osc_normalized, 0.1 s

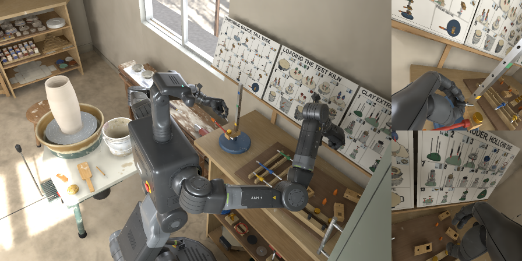R 605 -195 363, 6 18 -98, 85 -53 -5, 36, tips 15 21 124, 24 72 125, 6 72 125, -10 40 66, -21 39 59. L 466 360 149, 6 -89 -44, -100 -6 -1, 5, tips 16 -35 124, 24 -54 125, 6 -56 126, -10 -43 56, -22 -42 51. Base. Camera -293 -838 1315, 33 67 -67, 90 -44 0

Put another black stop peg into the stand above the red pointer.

[0.000, 0.000, 0.000, 0.000, 0.000, 0.000, 0.26, 0.000, 0.000, 0.000, 0.000, 0.000, 0.000, 0.000, 0.000, 0.000, 0.000, 0.000, 0.000, 0.000, 0.000, 0.000, 0.040, -0.034, -0.008, -0.039, -0.005, 0.063, 1.00, 0.000, -0.006, -0.007, 0.000, 0.007, -0.007, 0.004, 0.008, -0.008, 0.000, 0.000, 0.000, 0.000, 0.000, 0.000, 0.000, 0.000, 0.000]
